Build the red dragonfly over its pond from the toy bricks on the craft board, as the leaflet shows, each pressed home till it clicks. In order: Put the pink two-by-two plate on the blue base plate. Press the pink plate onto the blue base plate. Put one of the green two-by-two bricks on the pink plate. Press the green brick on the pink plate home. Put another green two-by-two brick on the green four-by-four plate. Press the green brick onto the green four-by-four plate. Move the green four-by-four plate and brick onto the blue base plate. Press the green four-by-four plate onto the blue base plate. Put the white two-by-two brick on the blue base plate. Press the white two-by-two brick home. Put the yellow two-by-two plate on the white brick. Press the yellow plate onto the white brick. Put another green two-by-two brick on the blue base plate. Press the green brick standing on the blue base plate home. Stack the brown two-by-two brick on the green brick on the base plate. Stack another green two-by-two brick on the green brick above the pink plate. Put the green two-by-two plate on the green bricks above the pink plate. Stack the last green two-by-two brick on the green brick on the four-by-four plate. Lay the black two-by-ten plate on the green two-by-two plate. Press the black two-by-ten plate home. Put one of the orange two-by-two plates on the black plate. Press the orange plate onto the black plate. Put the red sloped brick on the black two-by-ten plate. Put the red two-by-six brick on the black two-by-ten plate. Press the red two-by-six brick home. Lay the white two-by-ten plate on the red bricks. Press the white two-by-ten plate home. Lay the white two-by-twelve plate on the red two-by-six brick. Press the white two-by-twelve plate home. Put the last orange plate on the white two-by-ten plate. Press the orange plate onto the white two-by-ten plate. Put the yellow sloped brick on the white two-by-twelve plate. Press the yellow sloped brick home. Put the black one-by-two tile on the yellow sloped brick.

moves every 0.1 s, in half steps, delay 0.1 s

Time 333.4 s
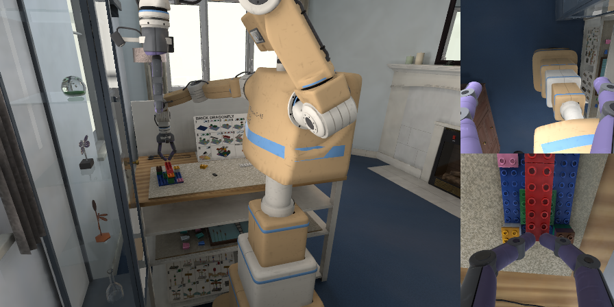C522 R415635580501600500405501470004t500490646i500510647e463547572 L461530397496600498476501597126t500575646i500426647e517475397

hold
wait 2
Rt500497502i500503501
Rt500482506i500518505
Rt500462506i500541505
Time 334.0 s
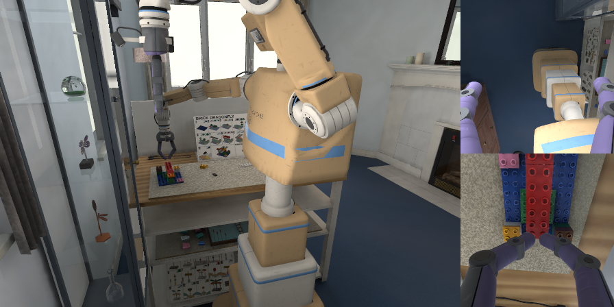C522 R415634580501600500405501470005t500489646i500510647e463546573 L461530397496600499476501597126t500575646i500426647e517475397

Rt500448500i500553500
Rt500456495i500547495
Rt500473494
Rt500488496
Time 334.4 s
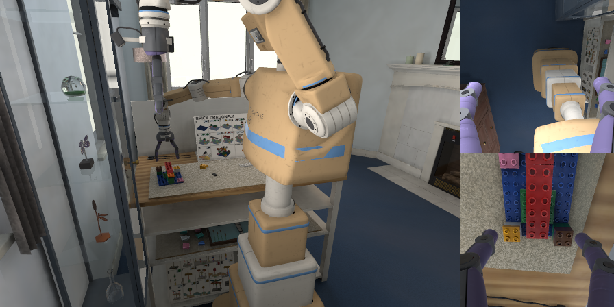C522 R415634580501600500405501470108t500437650i500561651e463546573 L461530397496600499476501597126t500575646i500426647e517475397

hold
hold
R527500504502492500500t500512500i500489500
R554504513502480500500
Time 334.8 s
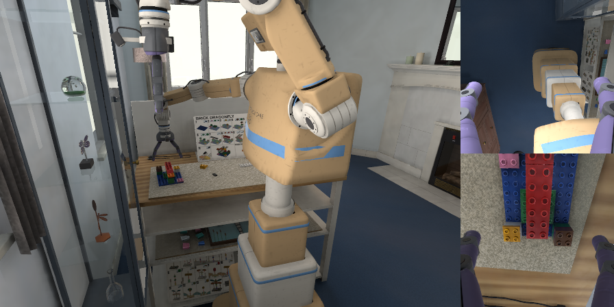C522 R415634580501600500405501470126t500425646i500574647e463546573 L461530397496600499476501597126t500575646i500426647e517475397

R578508523500470500500t500511499i500490499
R591510526498466500500t500507499i500491499
R597512527498464500500t500506499i500490499
R601514526500462500500t500505500i500489500
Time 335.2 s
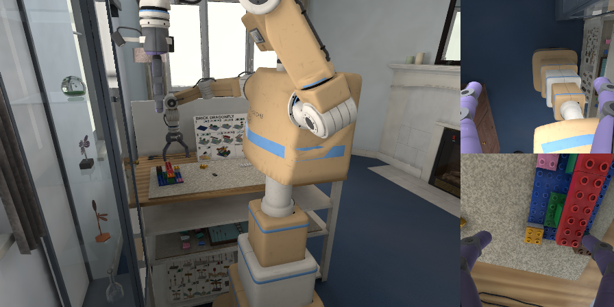C522 R429636585501600501412501453104t500440646i500560647e476545587 L461530397496600499476501597126t500575646i500426647e517475397

R603514525500460498500t500506500i500488500
R601512526498462498500t500507500i500488496
R600514528498462498500t500508500i500488492
R602514530500460500500t500508500i500486485
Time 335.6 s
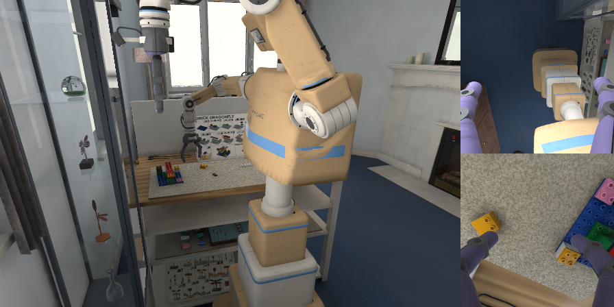C522 R449639591501600501428501431081t500447646i500545646e493543598 L461530397496600499476500597126t500575646i500426647e517475397

R600514528500462500500t500508497i500489487
R604512529500462500500t500508494i500497493e575484519 Le497502505
R602512530500462498500t500508491i500498498
R600514528498460500500t500511487i500499499
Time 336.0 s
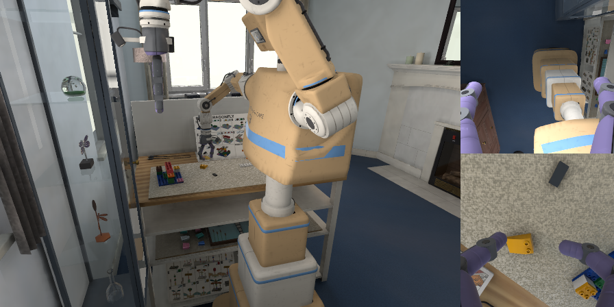C522 R470643598500600502450502413056t500458643i500531631e509538604 L461531397496600499476500597126t500575646i500426647e517475397

R602514530500460500500t500511496i500494498
R600512528500462500500t500499501i500499499
R600512528500462500500t500498498e553482499
R602512528500460500500t500500495i500502501e553484497
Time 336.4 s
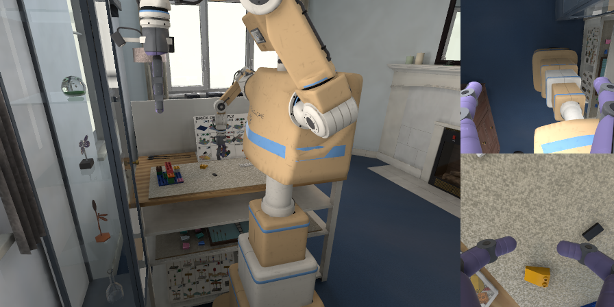C522 R490646604500600502476502403043t500469635i500528630e522534605 L461531397496600499476500597126t500575646i500426647e517476397

R599512526500460500500t500503495e546484496
R598512529500462500500t500504500i500493498 Le496500503
R591512526500466500500t500501500i500501500
R583510524500470500500t500501499i500496499
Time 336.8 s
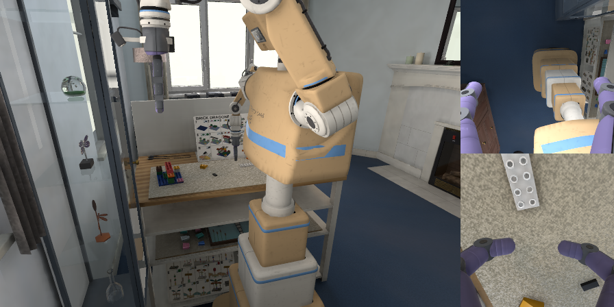C522 R510650611500600502505502400043t500469631i500528630e532530604 L461530397496600499476500597126t500575646i500426647e517475397

R565506519500474500500t500500498i500504501
R550504514500480500500t500500499
R528500506
R511498502
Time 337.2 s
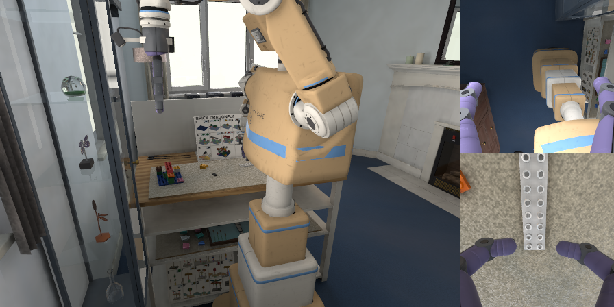C522 R523652615500600501524501403042t500470630i500529630e536530604 L461531397496600499476500597126t500575646i500426647e517476397

hold
hold
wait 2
R500498498
hold
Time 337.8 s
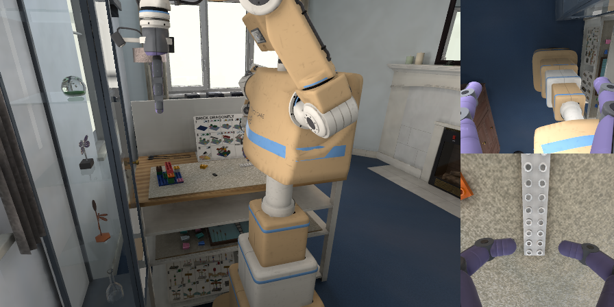C522 R524652615500600501524501403043t500470630i500530630e536530603 L461531397496600499476501597126t500575646i500426647e517476397

hold
hold
B496500500
B486500500
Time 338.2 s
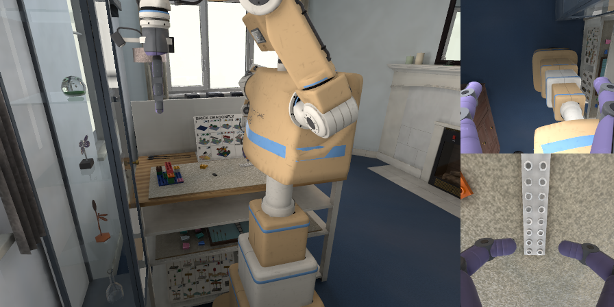C522 R524652615500600501524501403043t500470630i500530630e536530604 L461531397496600499476500597126t500575646i500426647e517476397

B476500500
B475500500
B485500500
hold
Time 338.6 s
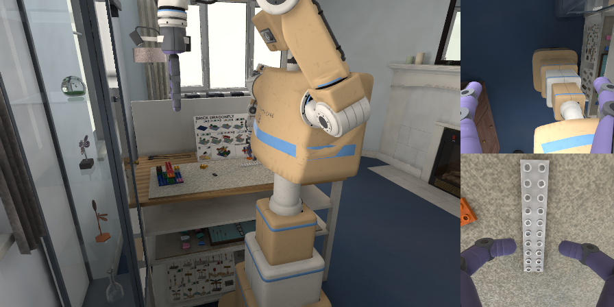C522 R534652618499600501524501403043t500470630i500530630e544530605 L471530399495600498476500597126t500575646i500426647e525475399

hold
R491496496
hold
hold
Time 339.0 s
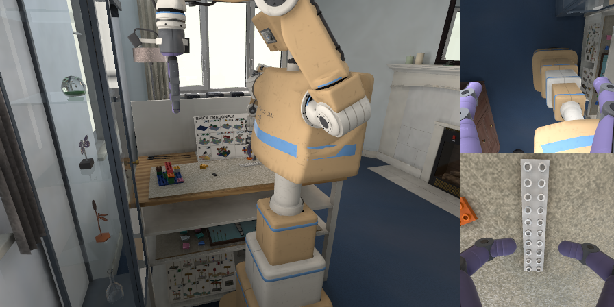C522 R532652617500600501524501403043t500470630i500530630e545530606 L469531399496600499476501597126t500575646i500426647e525476399

R507510505500498502500
R506520509e544544495
R503532505500496500500e581572479
R505538497e586588472
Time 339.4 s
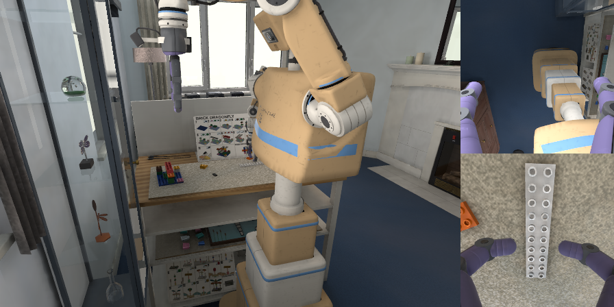C522 R533655619499600502525502403044t500470630i500530630e547533605 L470531399496600499476500597126t500575646i500426647e525476399

R507534496e550576477
R505526497e529554482
R502514498e509532492
R500504498e500512498
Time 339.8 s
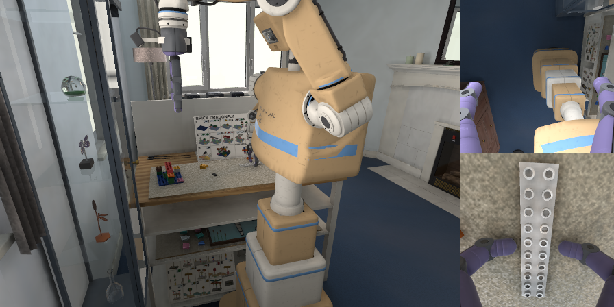C522 R534663619499600501526501403044t500470630i500530630e560548600 L470531399496600499476500597126t500575646i500426647e525476399

Re498504500
Rt500504500i500498501
Rt500513500i500489501
hold
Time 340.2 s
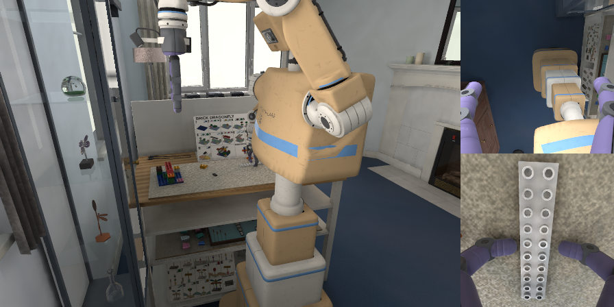C522 R534663618500600501526501404041t500472630i500529630e561549600 L470531399496600499476500597126t500575646i500426647e525476400

Rt500509500i500488500
Rt500495500i500500499
Rt500497499i500497498
Rt500500498i500494497
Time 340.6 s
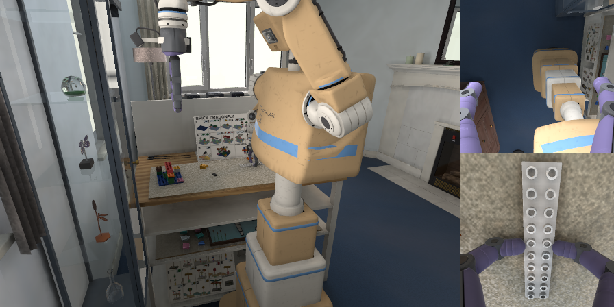C522 R534663618500600501526501403029t500478630i500524630e561549600 L470531399496600499476500597126t500575646i500426647e525476400

hold
R502496498t500505499i500493498
R502494498
R502484498
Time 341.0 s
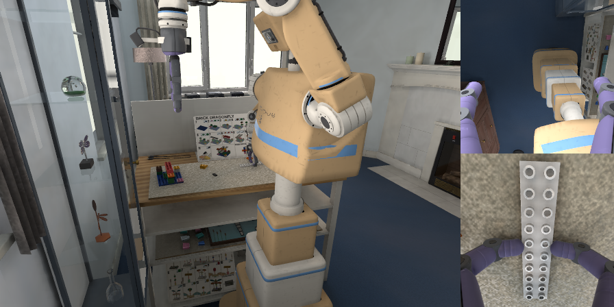C522 R534663618500600501526502403026t500478629i500521629e561549600 L470531399496600499476501597126t500575646i500426647e525476400

R500470498t500505498
R482462492i500493498
R461462480
R434466467t500505498
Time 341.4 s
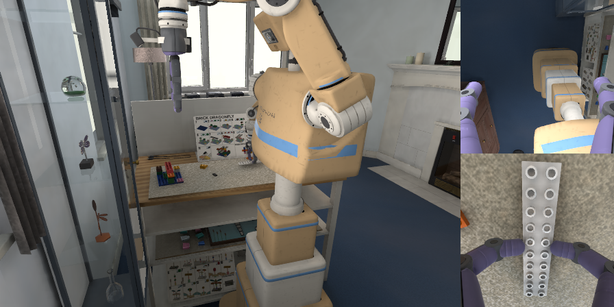C522 R531657617500600502526502403025t500479629i500521630e561546600 L470531399496600498476501597126t500575646i500426647e525476400

R414472459500498500500e453500518
R401476455e441512519
R396476452498498500500
R396476450
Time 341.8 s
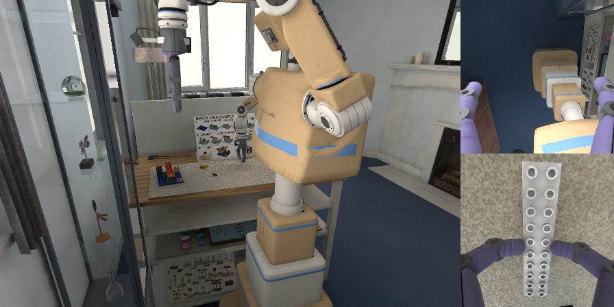C522 R512652609499600502527502404025t500479630i500521630e553545604 L470531399496600499476500597126t500575646i500426647e525476399

R398476452500498500500
R398476454
R398476452e384480504
R398476452498498500500e378474495
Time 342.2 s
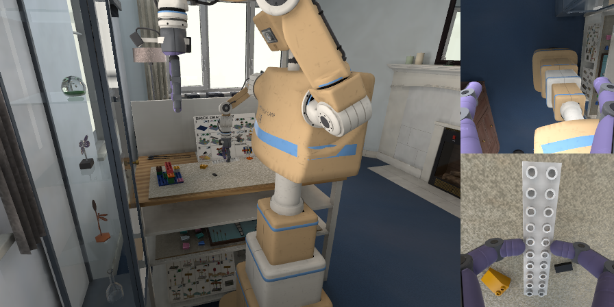C522 R490648599499600502528502404025t500479630i500521630e534545607 L470531399496600498476501597126t500575646i500426647e525476399

R398476452e385482485
R397476448e393492475
R395476446500498502500e397498466
R398476450e402500459
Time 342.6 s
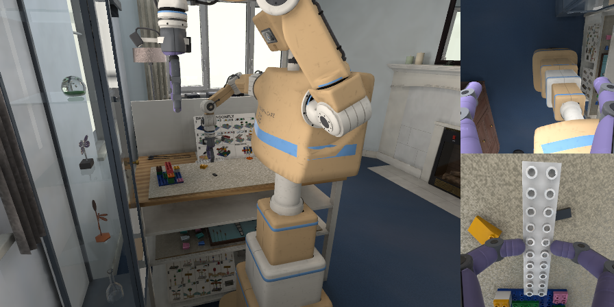C522 R469644589500600501529501404025t500479630i500521630e511541604 L470531399496600499476501597126t500575646i500426647e526476399

R398476452500498500500
R398476450500498500500
R398476450i500492497
R396474450
